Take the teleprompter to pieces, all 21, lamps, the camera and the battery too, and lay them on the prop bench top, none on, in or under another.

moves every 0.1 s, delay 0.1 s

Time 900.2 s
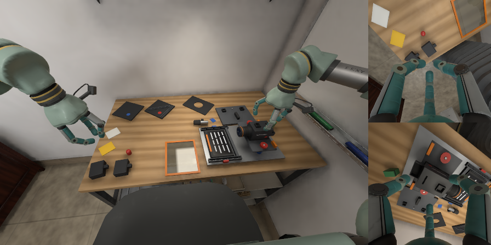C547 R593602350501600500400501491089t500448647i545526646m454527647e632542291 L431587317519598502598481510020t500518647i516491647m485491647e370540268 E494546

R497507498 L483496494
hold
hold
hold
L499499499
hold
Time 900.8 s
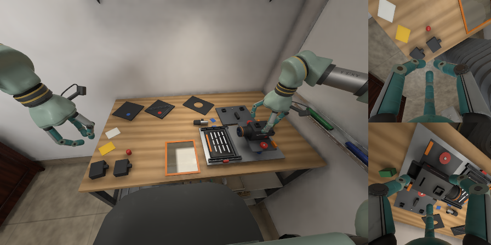C547 R592605349500600500401500490089t500448647i545526646m454527647e632543291 L425586315518598502598482510020t500518647i516491647m485491647e368540263 E494546

hold
hold
hold
hold
R501499499 L500500499
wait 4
R500500499
R500502499
R500505499
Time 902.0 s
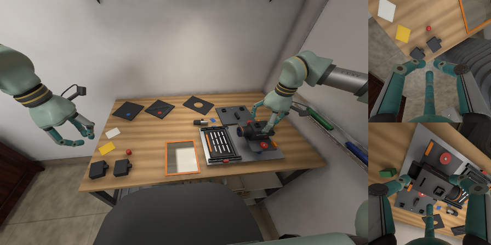C547 R592605349500600500401500490089t500448647i545526646m454527647e633543291 L425587315518598502598482510020t500518647i516491647m485491647e368540263 E494546

R500508499
R500510499
R500511499
R500511499
R500510499
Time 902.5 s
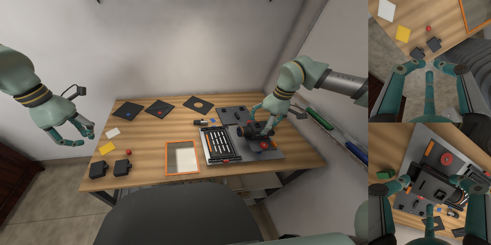C547 R592609350500600500401500490089t500448647i545526646m454527647e633545291 L425587315518598502598482510020t500518647i516491647m485491647e368540263 E494546

R500509499e498501503
R499509499
R499507498
R499505498
hold
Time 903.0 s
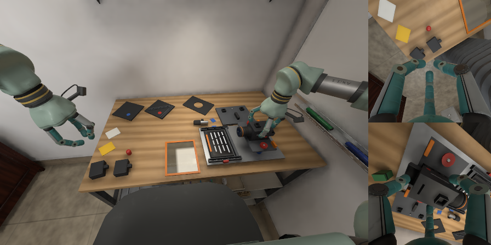C547 R592613350500600500401500490089t500448647i545526646m454527647e632546292 L425587315518598502598482510020t500518647i516491647m485491647e368540263 E494546

hold
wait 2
Rt500505500i495497500m504497500
hold
Rt500505500m504497500
Rt500505500i496498500m504498500
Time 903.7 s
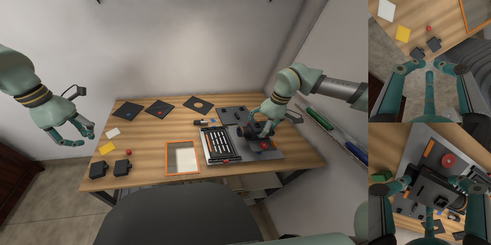C547 R592614349500600500401500490082t500451647i542524646m457525647e633546291 L425587315518598502598482510020t500518647i516491647m485491647e368540263 E494546

Rt500505500i496498500m504498500
Rt500505500i496498500m504498500
Rt500505500i496498500m504498500
Rt500505500i496497500m504498500
Rt500501500i496497500m504498500
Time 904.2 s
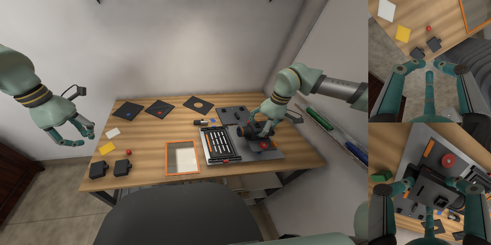C547 R592614349500600500401500490070t500458647i537521647m462522647e633546291 L425587315518598502598482510020t500518647i516491647m485491647e368540263 E494546

Rt500499500i500499500m504497500
Rt500506499i494497499m506496499
Rt500517496i481489494m519490494
Rt500527491i469483487m530484487
Rt500528490i467482485m532482485
hold
R499498499 L499499499
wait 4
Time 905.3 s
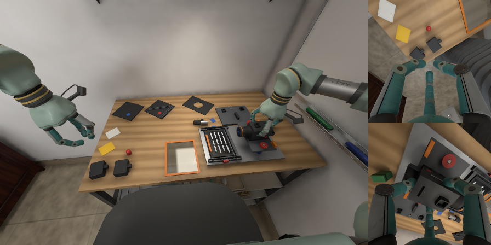C547 R592614349501600500401501490061t500462646i534519646m466519646e632547291 L425587315518598502598482510020t500518647i516491647m485491647e368540263 E494546

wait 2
R499497499
R499496499
R499495499
hold
R499494499
R499493499
R499492499
R499490499
R499489499
R499487499
R500502498
hold
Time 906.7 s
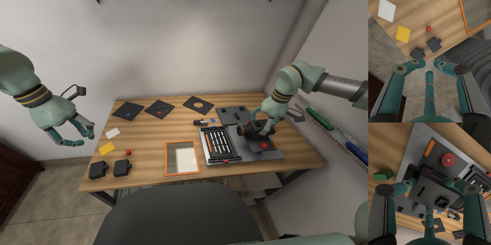C547 R592611349500600500401501490061t500462646i534519646m466519646e632546291 L425587315518598502598482510020t500518647i516491647m485491647e368540262 E494546

hold
R500501499t500525491m532483486
R499498498500500500500
hold
R500497499
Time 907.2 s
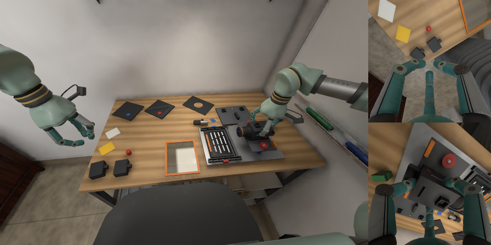C547 R592614349501600500401501490061t500463646i534519646m466519646e632547291 L425587315518598502598482510020t500518647i516491647m485491647e368540263 E494546

R500497499
R500496499
R500495499
R500493499
R500493498
R499492498
R499491498
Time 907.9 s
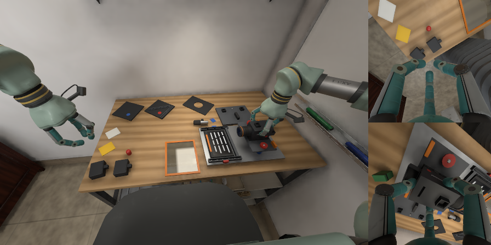C547 R592613349501600500401501490061t500463646i534519646m466519646e632546291 L425587315518598502598482510020t500518647i516491647m485491647e368540263 E494546

R499490499
R499488500
R499488500
R499488499
R499490498
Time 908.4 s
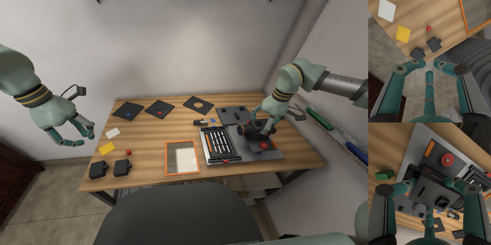C547 R592610349501600500401501490061t500463646i534519646m466519646e632545291 L425587315518598502598482510020t500518647i516491647m485491647e368540263 E494546

R499491498
hold
hold
hold
hold
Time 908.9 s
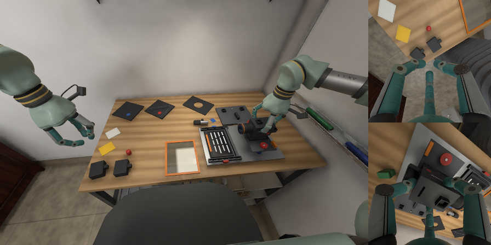C547 R592608349501600500401501490061t500463646i534519646m466519646e632544291 L425587315518598502598482510020t500518647i516491647m485491647e368540263 E494546

R498495498
R495492498500498500500
R489489498500497501500t500524492i467482485m533484486
R482487498500495501500
R474486497500492501500
R466486496500490500500
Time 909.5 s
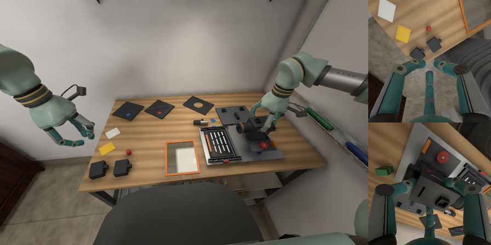C547 R589605349500600500401500487061t500463646i534519646m466520646e632543292 L425587315518598502598482510020t500518647i516491647m485491647e368540263 E494546

R459488494500486500500
R453490491500484500500
R448494489500481500500
R446496488500479501500
R444498489500478501500
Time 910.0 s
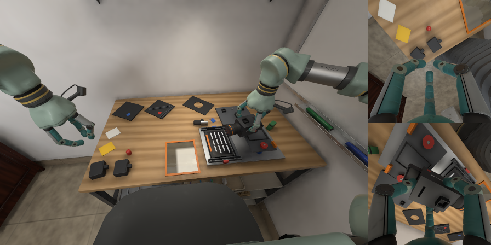C547 R572602346501600500405501467061t500463646i534519646m466520646e626541299 L425587315518598502598482510020t500518647i516491647m485491647e368540263 E494546

R444499489500477501500e468494528
R442500489500477501500
R442499490500477501500
R442499489500477501500
R442498489500477500500
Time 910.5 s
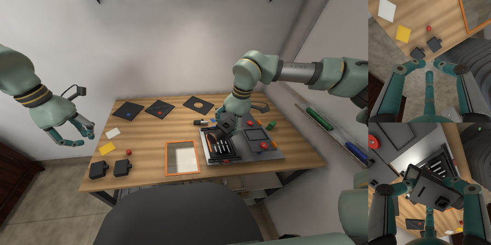C547 R550603343501600500420501440061t500463646i534519646m466520646e614539309 L425587315518598502598482510020t500518647i516491647m485491647e368540263 E494546

R443499489500477500500
R443499490500477500500
R443499491500477501500
R443498491500477501500i466483485
R442499491500477501500
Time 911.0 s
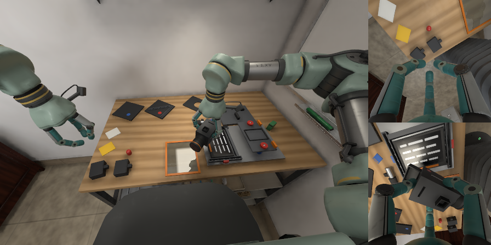C547 R528604339501600501442501419061t500463646i534519646m466520646e597537319 L425587315518598502598482510020t500518647i516491647m485491647e368540263 E494546

R442500491500477501500
R442501490500478501500
R443501489499478501500
R444501489500477500500
R445501491500477500500
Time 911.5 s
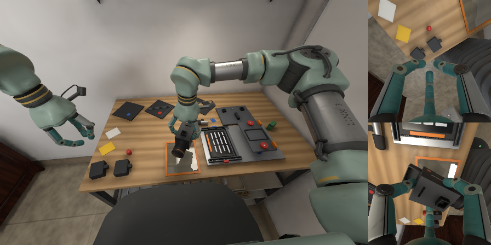C547 R506605336500600500469500405061t500463646i534520646m466520646e577537326 L425587315518598502598482510020t500518647i516491647m485491647e368540263 E494546

R445502492500478500500
R445504493500479501500
R448508492500481501500
R452513491500483501500
R457519490500487501500
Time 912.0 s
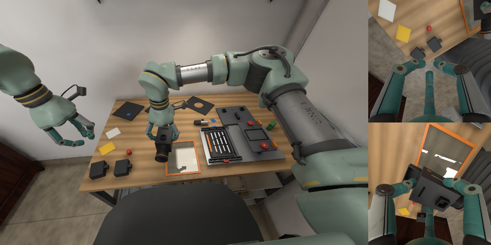C547 R484607333500600501498501400061t500463646i534520646m466520646e556538328 L425587315518598502598482510020t500518647i516491647m485491647e369540263 E494546

R463524490500490501500
R472526492500493500500
R480526494500495500500
R489524497
R495521498
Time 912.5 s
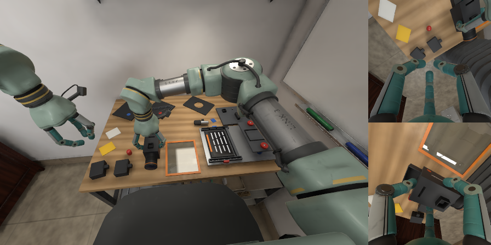C547 R472617331500600500510500400061t500464646i534520646m466520646e541544327 L426587315518598502598482510020t500518647i516491647m485491647e369540263 E494546

R499516499
R500510498i466484484
hold
R501500499
hold
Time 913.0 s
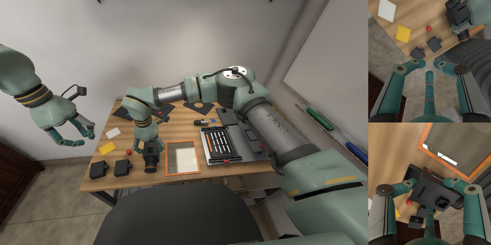C547 R470623330500600501510501401061t500464646i533520646m466520646e539549327 L426587315518598502598482510020t500518647i516491647m485491647e369540263 E494546

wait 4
R502497499m534484485
hold
hold
R502498499
R501500498
R501502498
R501503498
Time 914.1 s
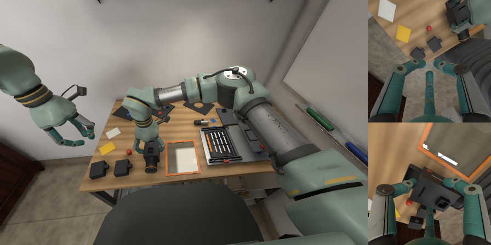C547 R471624331500600501510501401061t500464646i533520646m466520646e540549327 L426587315518598502598482510020t500518647i516491647m485491647e369540263 E494546

R501504499
R501504499
R501504499
R501503498
R501502498
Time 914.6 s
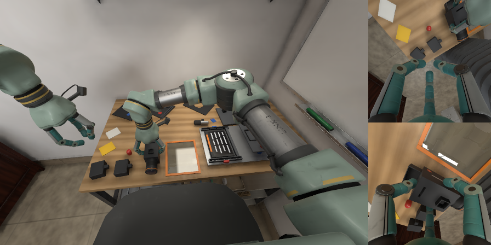C547 R471626331500600501510501401061t500464646i533520646m466520646e539551327 L426587315518598502598482510020t500518647i516491647m485491647e369540263 E494546

R502501499
R502501499
R501501499
R501501499
R501501499
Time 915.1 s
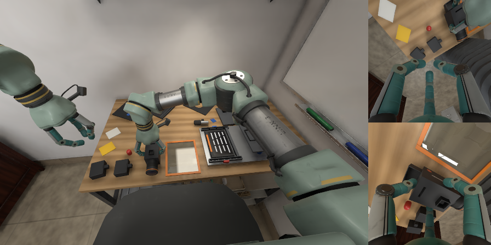C547 R471628331500600501510501401061t500464646i533520646m466520646e539552327 L426587315518598502598482510020t500518647i516491647m485491647e369540263 E494546

R501500499
R501500499
R501501499t500522493i465484484
hold
R501502498
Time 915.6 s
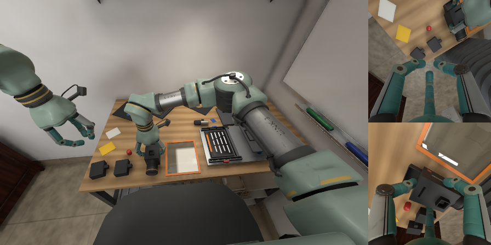C547 R471629331500600501510501401061t500464646i533520646m466520646e539553327 L426587315518598502598482510020t500518647i516491647m485491647e369540263 E494546

R501497499
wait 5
R501499498t500517495i472487489m527488490
Rt500506499i490495498m510496498
Rt500499500i501500500m499500500
Rt500498500i501501500m498501500
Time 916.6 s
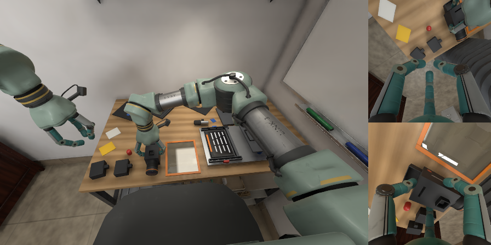C547 R471629331500600500510500401062t500463646i534520646m466520646e539553327 L426587315518598502598482510020t500518647i516491647m485491647e369540263 E494546

Rt500498500i502502500m498502500
Rt500497500i503502500m497502500
Rt500487500i511507500m490507500
Rt500485500i511506500m490506500
Rt500490500i507504500m493504500
hold
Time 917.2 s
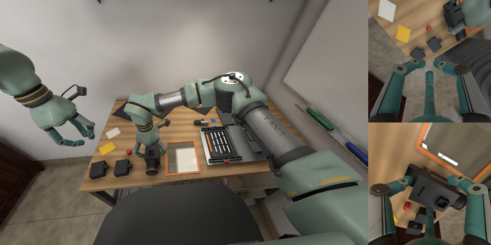C547 R471629330500600500510500401086t500450646i544526646m456526646e539553327 L426587315518598502598482510020t500518647i516491647m485491647e369540263 E494546

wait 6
R501494500
R502488500
R502476500
R502466499
R501458499
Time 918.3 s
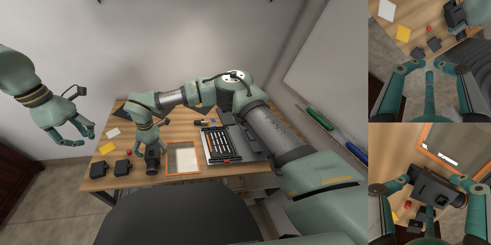C547 R471626331500600500510500401091t500446646i546527646m454527646e539551327 L426587315518598502598482510020t500518647i516491647m485491647e369540263 E494546

R500456499
R500462499
R500472499
R501484499
hold
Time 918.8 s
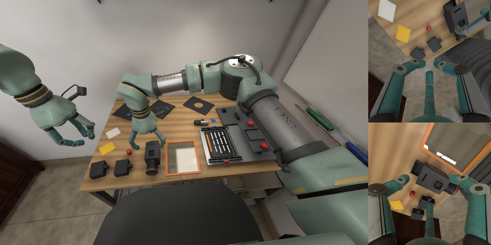C547 R471612331500600501510501401091t500446646i546527646m454527646e540541326 L426587315518598502598482510020t500518647i516491647m485491647e369540263 E494546

hold
hold
hold
Rt500498501i502501501m498501501
Rt500491502i508504502m492504502
Rt500485502i516509502m484509502
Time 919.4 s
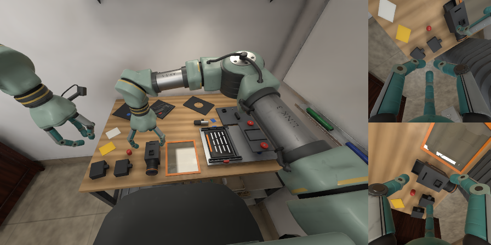C547 R471610331500600500510500401095t500445647i548528647m452528647e540540326 L426587315518598502598482510020t500518647i516491647m485491647e369540263 E494546

Rt500477500i520511500m480511500
Rt500484499i516509498m484509498
Rt500488498
hold
Rt500498499
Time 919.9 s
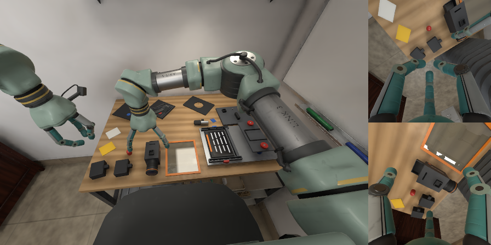C547 R471610331500600500510500401142t500419647i570540647m430541647e540540326 L426587315518598502598482510020t500518647i516491647m485491647e369540263 E494546

hold
R504498500500501500500t500510500i493496500m507496500
R507497500500503500500t500513500i489494500m510494500
R515495502500506500500t500511500i490495500m510494500
R524492505500510500500t500507500i491495500m509495500
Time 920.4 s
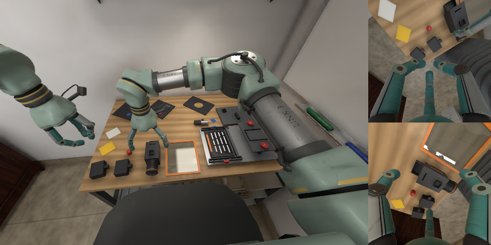C547 R472610331500600500509500400127t500429647i562536647m438536647e541540326 L426587315518598502598482510020t500518647i516491647m485491647e369540263 E494546

R534489509500514500500t500505500i490494500m510494500
R542487511500518500500t500505500i491494500m510494500
R548486512500521500500t500506500i491494500m509495500
R551486512500523500500t500507500i490495500m510494500
R553486513500524500500t500508500i490495500m510494500
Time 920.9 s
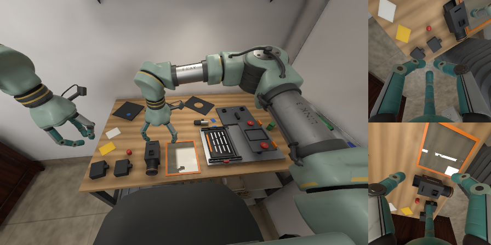C547 R485606335500600500488500401099t500439647i548527647m452528647e553538328 L426587315518598502598482510020t500518647i516491647m485491647e369540263 E494546

R555486515500524500500t500508500i490495500m510494500
R557487516500524500500t500508500i490494500m510494500
R558490516500523500500t500508500i490494500m510494500
R560495515500523500500t500508500i489494500m511494500
R562501515500522500500t500511500i495497500m505497500
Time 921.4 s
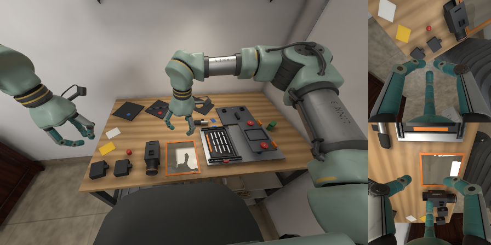C547 R506602341500600501457500410068t500451647i533519647m467519647e573535326 L425587315518598502598482510020t500518647i516491647m485491647e368540263 E494546

R564505515500522499500t500512500i495497500m505497500
R564507515500522499500t500513500
R564507516500522499500t500503499i493496498m507496498
R564506517500522500500t500510496i485491494m515491494
R565505518500522500500t500503500i501500500m499501500
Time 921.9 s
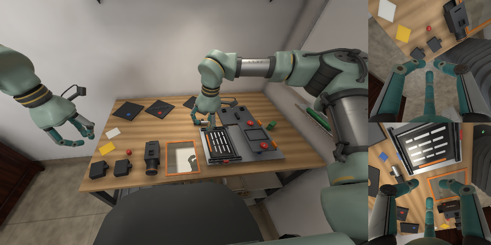C547 R530604348501600500432501426044t500466647i524514646m476514646e593537321 L425587315518598502598482510020t500518647i516491647m485491647e368540263 E494546

R565505519500522500500t500502501
R564505519500522500500
R564505518500522500500
R564506517500523500500
R565507516500523499500
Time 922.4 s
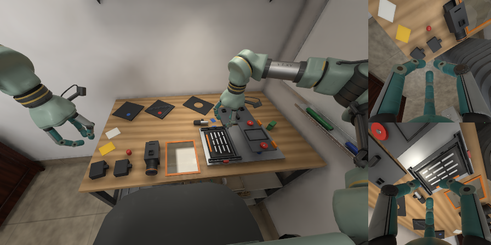C547 R554606355500600500414500449045t500469647i526515647m474515646e609540313 L425587315518598502598482510020t500518647i516491647m485491647e368540263 E494546

R565507516500522499500
R564507517501522499500
R559505517501520500500
R553505515501519500500
R543503512500515500500
